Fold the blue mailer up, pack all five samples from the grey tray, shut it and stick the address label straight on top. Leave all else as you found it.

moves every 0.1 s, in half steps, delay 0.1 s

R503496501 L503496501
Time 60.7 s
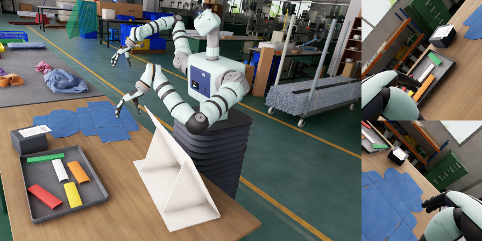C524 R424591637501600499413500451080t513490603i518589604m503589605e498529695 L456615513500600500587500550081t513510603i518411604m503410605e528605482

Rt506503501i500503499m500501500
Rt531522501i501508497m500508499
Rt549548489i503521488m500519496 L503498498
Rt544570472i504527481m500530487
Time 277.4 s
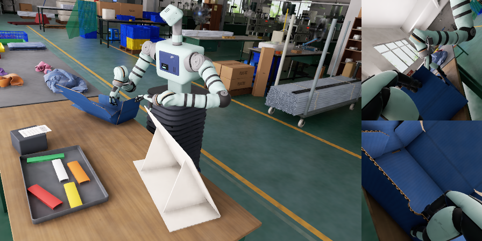C524 R414656641513597519449523417000t513532604i518541605m502542603e422647714 L461639599457586528573551454081t512511603i518413605m503411605e567610581

L462480519492500486500m500499500
L462484519492500486500
L463486523490500487500
L464488525489500485500
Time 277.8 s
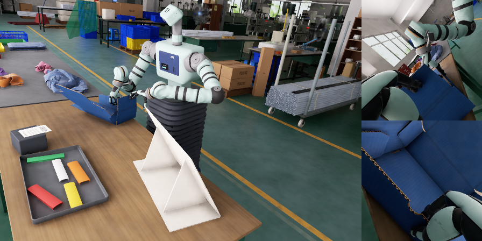C524 R414656641513597519449523417000t513532604i518541605m502542603e422647714 L453636603467592522578540451081t512511603i518412605m504411605e557604575

L464492525488500484500
L463498523487500482500
L470500519491500484500m500497499
L480502513494500490500m500496499
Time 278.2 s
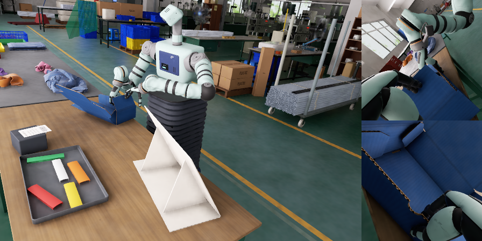C524 R414656641513597519449523417000t513532604i518541605m502542603e422647714 L446636607479597514582525449081t512511603i518413605m504413606e544600571

L488500507m500494499
L493498504497500499500
Lm499494499
Lm499494499
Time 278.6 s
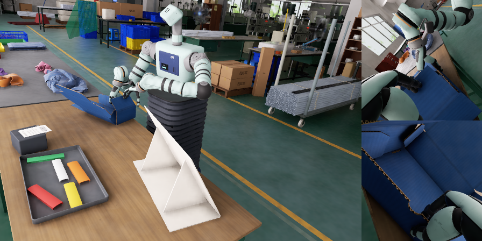C524 R414656641513597519449523417000t513532604i518541605m502542603e422647714 L444636608482598511583521448081t512511603i518413605m504412605e539598570

Lm499494499
hold
Lm499494499
hold
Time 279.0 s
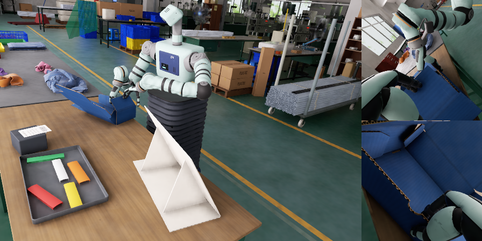C524 R414656641513597519449523417000t513532604i518541605m502542603e422647714 L444636608482598511583521448081t512511603i518413605m503410605e539598570

hold
Lm500496500
hold
hold
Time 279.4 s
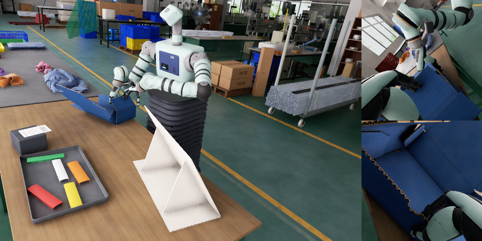C524 R414656641513597519449523417000t513532604i518541605m502542603e422647714 L444636608482598511583521448081t512511603i518413605m503409605e539598570

hold
Lm500498499
hold
hold
Lm501499500
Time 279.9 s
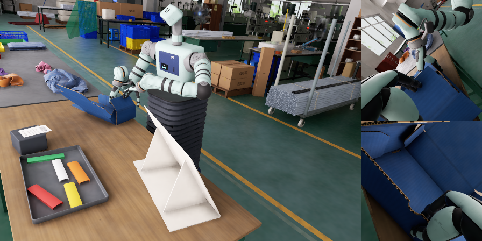C524 R414656641513597519449523417000t513532604i518541605m502542603e422647714 L444636608482598511583521448081t512511603i518413605m503409605e539598570

hold
hold
L499500503
Lm501500500
hold
hold
Lm500501500
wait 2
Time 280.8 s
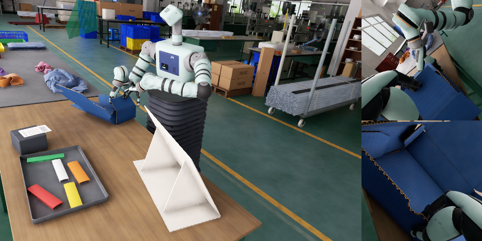C524 R414656641513597519449523417000t513532604i518541605m502542603e422647714 L444636608482598511583522448081t512511603i518413605m504409605e539599570

hold
Lm500501501
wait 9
L493504504500500496500
L490510506497500495500
L487512505497500495500
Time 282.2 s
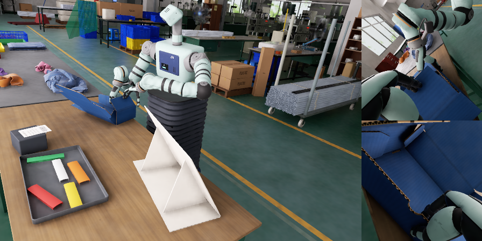C524 R414656641513597519449523417000t513532604i518541605m502542603e422647714 L444636609483598512583521448081t512511603i518413605m504410606e538599570

L487512505497500495500
L490508503
hold
L498500501499500498500
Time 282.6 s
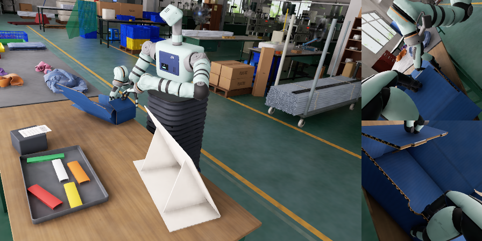C524 R414656641513597519449523417000t513532604i518541605m502542603e422647714 L442639609485598510583518448081t512511603i518413605m504411606e535599571

Lm499499499
Lm498499499
hold
hold
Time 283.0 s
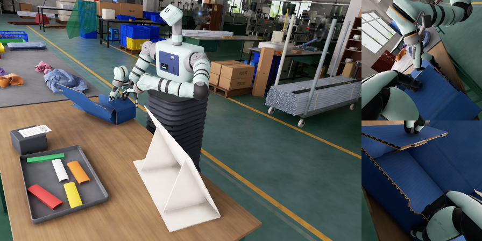C524 R414656641513597519449523417000t513532604i518541605m502542603e422647714 L442639609486598510583517448081t512511603i518413605m503410605e535599571

hold
hold
hold
Lm499499500
Lm499499501
hold
hold
hold
Lm500499500
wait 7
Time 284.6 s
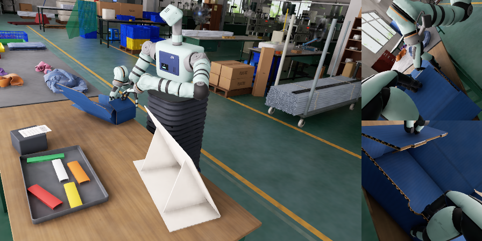C524 R414656641513597519449523417000t513532604i518541605m502542603e422647714 L442639609485598510583517448081t512511603i518413605m503410606e535599571

hold
hold
hold
hold
hold
Lm500499499
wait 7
Lm500499501
hold
